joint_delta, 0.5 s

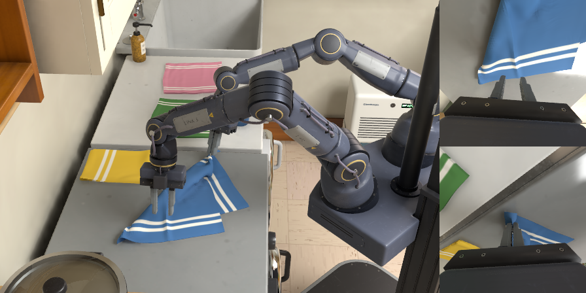R joints -37 80 25 45 -24 63 -50, 457 306 36, -9 33 -94, -96 -27 0, 2. L joints 69 23 33 90 -50 65 114, 315 596 70, -17 22 -96, -75 -66 -2, 31. Torso joints 492. Camera -645 1219 1117, 61 -52 -60, -66 -75 -1

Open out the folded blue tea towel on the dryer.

R500500500499500500500503 L521375481692608428653500
